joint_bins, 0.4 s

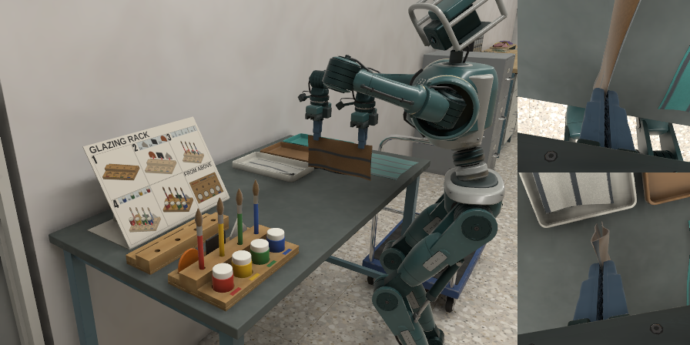R joints 88 13 -82 87 87 -97 -91, 462 2 161, 2 1 -100, -26 -97 -1, 2. L joints 111 26 -103 129 103 -74 -96, 291 51 161, -1 -3 -100, -26 -96 3, 2. Torso joints 364. Base. Camera 85 1570 614, 34 -87 -35, -93 -36 -1

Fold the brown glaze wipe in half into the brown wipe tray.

128 142 129 125 123 130 111 0 120 118 133 104 127 133 117 0 128 128 128 128
